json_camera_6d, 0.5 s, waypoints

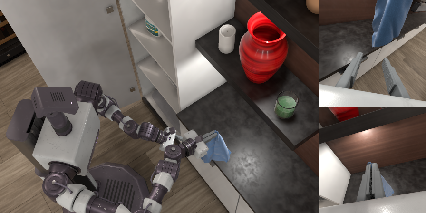R 238 111 1743, 82 -38 42, 55 70 -45, 2. L 140 204 2029, 90 37 23, -24 86 -45, 50. Camera 2037, -9 -48 -87
{"right": {"position": [0.238, 0.111, 1.743], "rotation": [0.122, -0.606, -0.786, 0.553, 0.699, -0.453], "gripper": 0.002}, "left": {"position": [0.140, 0.204, 2.029], "rotation": [0.371, -0.348, -0.861, -0.241, 0.860, -0.451], "gripper": 0.050}}

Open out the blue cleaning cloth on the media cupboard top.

{"right": {"position": [0.238, 0.111, 1.743], "rotation": [0.122, -0.606, -0.786, 0.553, 0.699, -0.453], "gripper": 0.000}, "left": {"position": [0.140, 0.204, 2.029], "rotation": [0.371, -0.347, -0.861, -0.241, 0.860, -0.450], "gripper": 0.050}}
